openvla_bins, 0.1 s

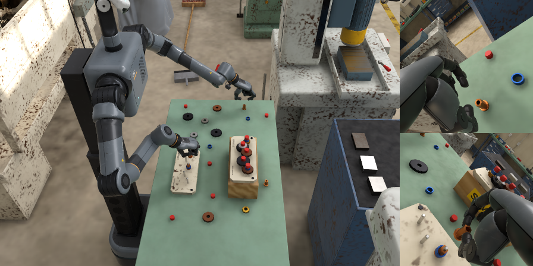R -41 100 1686, 11 69 71, 95 -28 13, 2, tips 16 32 107, 25 56 109, 6 45 63, -13 42 57. L 246 -185 2018, 5 71 70, -100 9 -1, 18, tips 17 -22 107, 26 -70 109, 6 -44 75, -13 -40 67. Base. Camera 1358, -5 -71 -70

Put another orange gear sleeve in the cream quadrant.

122 127 139 129 129 128 0 128 128 128 128 128 128 128 128 128 128 128 128 128 128 128 128 128 128 48 128 128 128 128 128 128 128 128 128 128 128 128 128 128 128
